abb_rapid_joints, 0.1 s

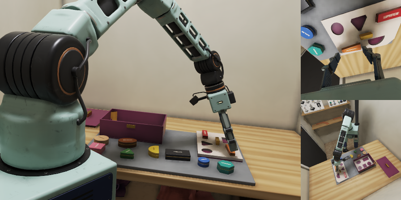R joints -23 55 -31 83 8 36 57, 667 -63 65, 21 -33 -92, 84 54 0, 86. Torso joints 380. Camera -179 -395 397, 75 62 -24, 65 -76 7
MoveAbsJ [-22.5,54.8,-31.0,82.8,7.6,35.7,57.3], vmax, fine, tool0;
g_MoveTo 85.9;
Set_torso [380.0];

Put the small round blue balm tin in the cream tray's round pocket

MoveAbsJ [-24.2,48.6,-30.8,91.2,6.2,32.5,54.3], vmax, fine, tool0;
